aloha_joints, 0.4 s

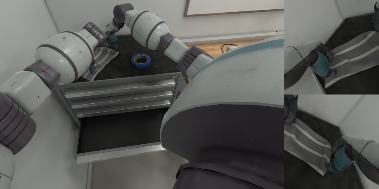R joints 47 52 -14 73 60 -66 -20, 767 -619 982, 2 -7 -100, 98 22 0, 42, tips 22 26 153, 30 88 155, 6 89 154. L joints 87 -22 -88 50 36 -86 90, 726 -391 981, 1 2 -100, -96 -27 -1, 42, tips 21 -27 153, 30 -89 154, 6 -89 155. Torso joints 544. Camera 106 -61 1518, 38 -52 -77, -80 -60 0
[1.515, -0.377, -1.542, 0.877, 0.632, -1.509, 1.566, 0.35, 0.021, -0.027, 0.153, 0.030, -0.089, 0.154, 0.006, -0.089, 0.155, 0.816, 0.907, -0.245, 1.277, 1.047, -1.156, -0.345, 0.35, 0.022, 0.026, 0.153, 0.030, 0.088, 0.155, 0.006, 0.089, 0.154, 0.544]

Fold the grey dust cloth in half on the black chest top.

[1.514, -0.378, -1.544, 0.875, 0.630, -1.508, 1.567, 0.36, 0.022, -0.025, 0.154, 0.030, -0.089, 0.155, 0.006, -0.089, 0.155, 0.827, 0.904, -0.249, 1.257, 1.050, -1.158, -0.360, 0.35, 0.021, 0.027, 0.153, 0.030, 0.089, 0.155, 0.006, 0.090, 0.154, 0.543]
